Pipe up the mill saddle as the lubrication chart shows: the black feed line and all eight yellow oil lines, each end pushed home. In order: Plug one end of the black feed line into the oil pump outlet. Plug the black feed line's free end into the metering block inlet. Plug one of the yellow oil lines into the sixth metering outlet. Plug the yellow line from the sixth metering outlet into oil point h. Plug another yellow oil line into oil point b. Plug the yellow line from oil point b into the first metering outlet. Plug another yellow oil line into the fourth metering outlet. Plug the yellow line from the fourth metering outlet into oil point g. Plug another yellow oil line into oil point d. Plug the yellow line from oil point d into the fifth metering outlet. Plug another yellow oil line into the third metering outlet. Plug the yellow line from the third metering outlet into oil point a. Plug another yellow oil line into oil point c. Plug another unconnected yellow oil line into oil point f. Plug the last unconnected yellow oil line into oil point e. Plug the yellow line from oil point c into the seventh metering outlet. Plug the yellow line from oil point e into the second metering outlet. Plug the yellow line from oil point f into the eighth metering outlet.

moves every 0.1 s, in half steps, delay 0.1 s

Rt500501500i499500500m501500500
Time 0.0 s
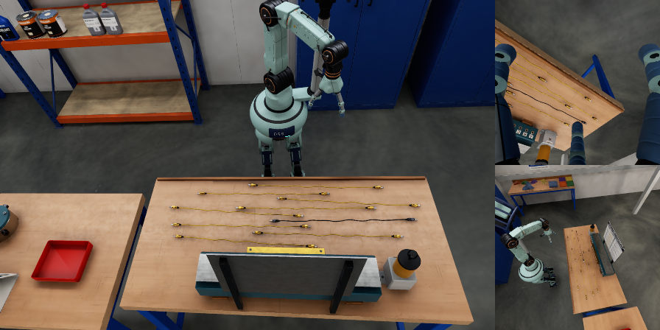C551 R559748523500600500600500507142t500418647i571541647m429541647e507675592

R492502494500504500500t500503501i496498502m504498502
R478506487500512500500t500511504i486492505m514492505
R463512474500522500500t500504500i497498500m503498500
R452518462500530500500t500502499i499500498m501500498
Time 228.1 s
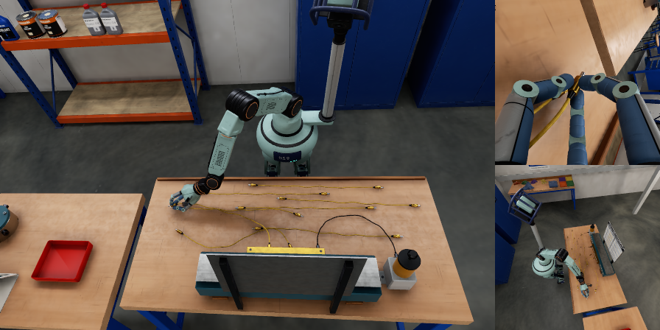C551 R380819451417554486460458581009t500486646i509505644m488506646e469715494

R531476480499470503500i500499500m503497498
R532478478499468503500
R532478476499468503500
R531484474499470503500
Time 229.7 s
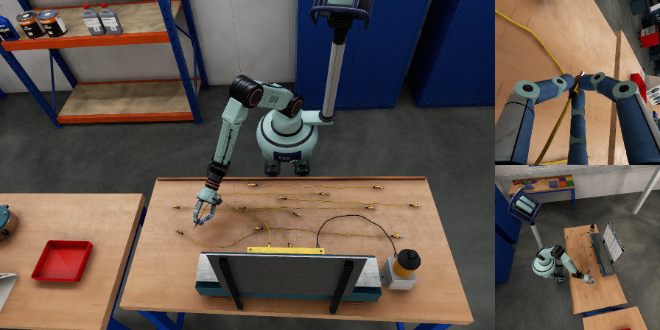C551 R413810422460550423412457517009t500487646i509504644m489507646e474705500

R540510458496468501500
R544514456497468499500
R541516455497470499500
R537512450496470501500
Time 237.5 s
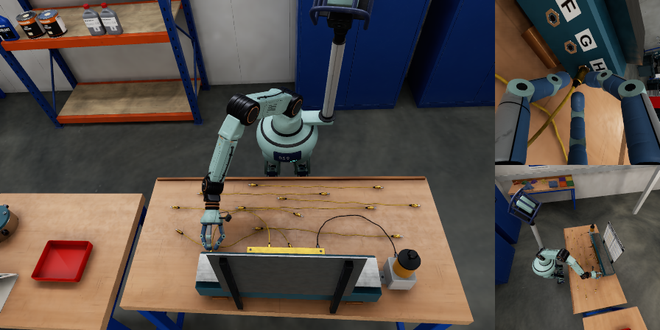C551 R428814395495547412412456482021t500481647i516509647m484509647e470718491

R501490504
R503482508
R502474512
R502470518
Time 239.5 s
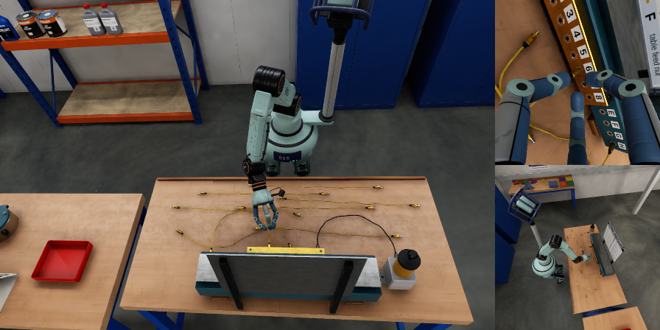C551 R490803408521551417422457454021t500481647i516509647m484509647e496695500

R570554466504482501500
R566556471503484501500
R549556478503488501500
R531552485
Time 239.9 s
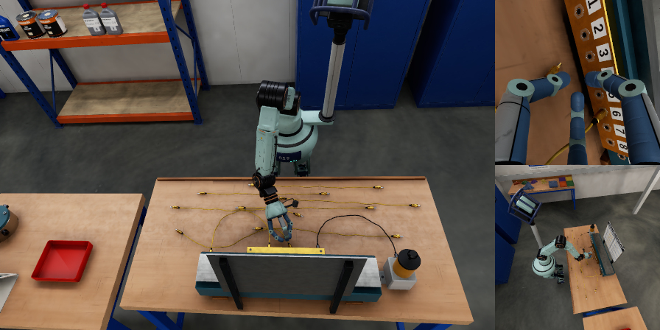C551 R505815401530554421429458444021t500481647i516509647m484509647e499703490

R516542490
R505530492
R501516496
hold
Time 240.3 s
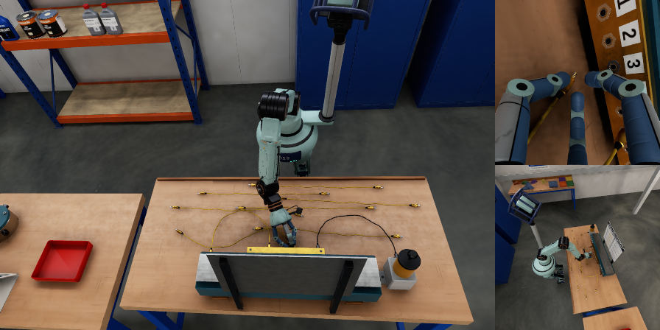C551 R508823398531554422430458442021t500481647i516509647m484509647e500710483

hold
R500508500
R500516500
R500516500
R500510500
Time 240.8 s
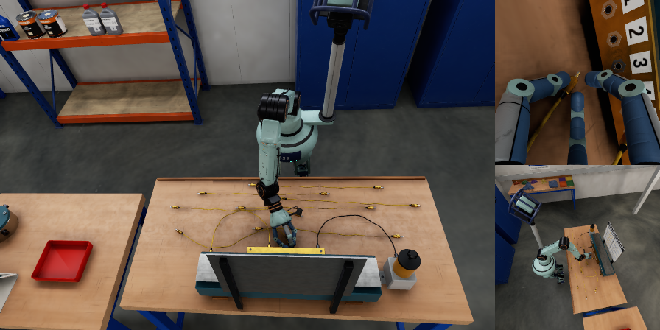C551 R508825398531554422430458442021t500481647i516509647m484509647e499712482

hold
R499506498
Rt500503501i496497500m503497500
Rm503497500
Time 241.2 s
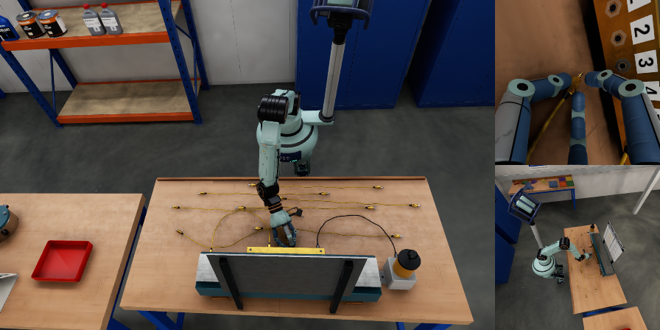C551 R508826398531554422430458443020t500483646i516509647m485510646e499713481

Rt500499501i499499500m500499500
Rt500501499i495498498m504496498
Rt500502498i495498497m505496497
Rt500503499i495497498
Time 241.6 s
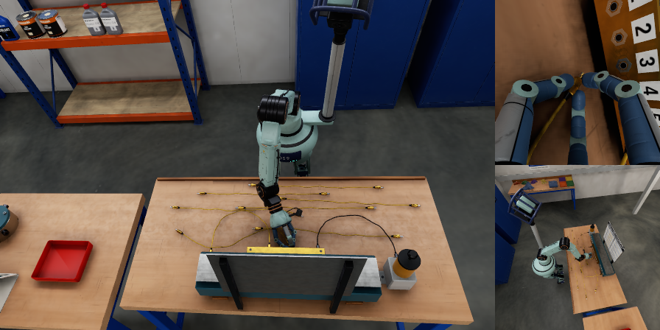C551 R508826398531554422430458442013t500486646i513507646m487509646e499713481

Rm504496498
hold
hold
R500502500
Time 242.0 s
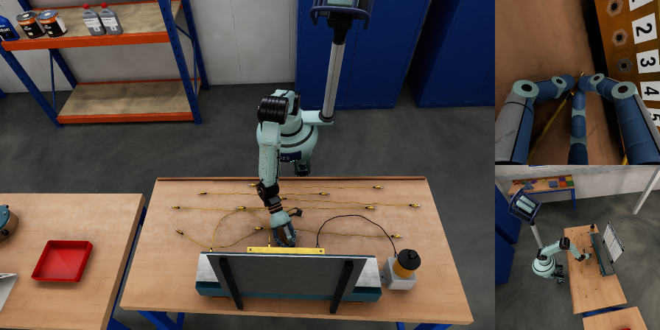C551 R508826398531554422430458442008t500487645i508504644m489509646e499713481

hold
R501502502500498500500
R510500516500488500500
R517498528500478500500
R513494523500482500500
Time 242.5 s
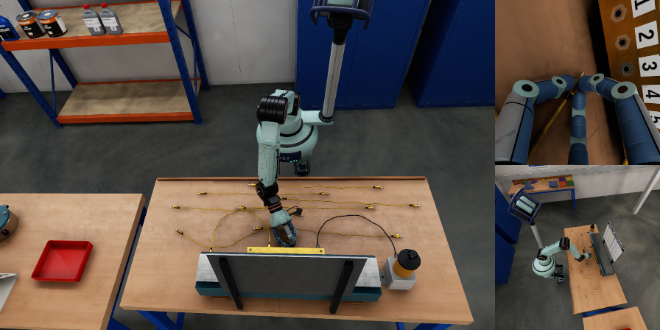C551 R510826401536554424434458438008t500487646i508504644m489509646e499713482

R507490512500488500500
R512490515502486499500m502495499
R519494523502480499500i501501500m501495499
R523498534500470500500
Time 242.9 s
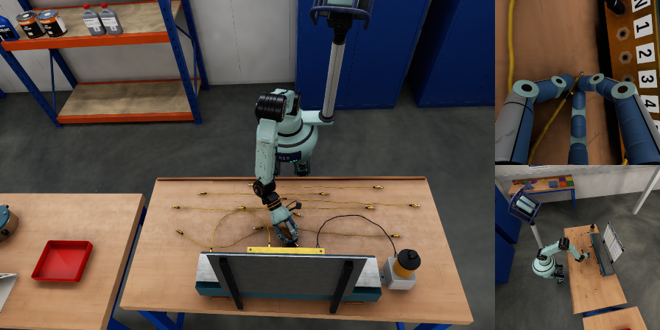C551 R513824405545554429441458431008t500487646i508504644m489508646e497711483

R525500540500464500500
R523502540500464500500
R523502539500468500500
R517500530500476500500
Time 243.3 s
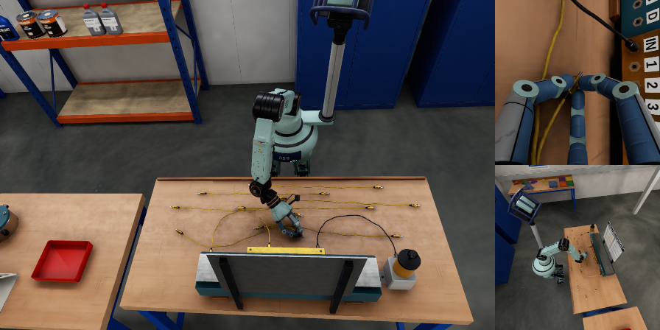C551 R518825413561554442460457419009t500487646i509505644m488507646e495711484

R512500521502482499500i499499500m503496498
R507504508m503497498
R502508499
R502508499
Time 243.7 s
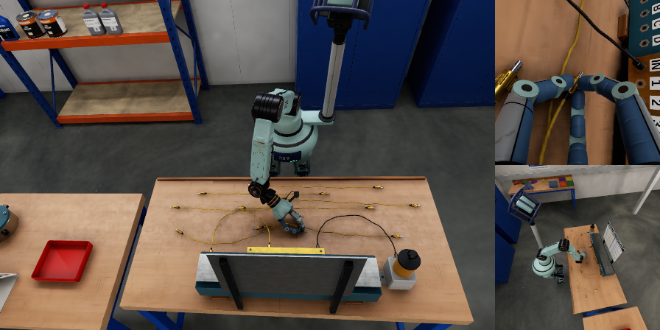C551 R521825417566555449469458415008t500487646i508504644m488508646e494712484

R500506500i500501500
R501506502
R500508500
hold
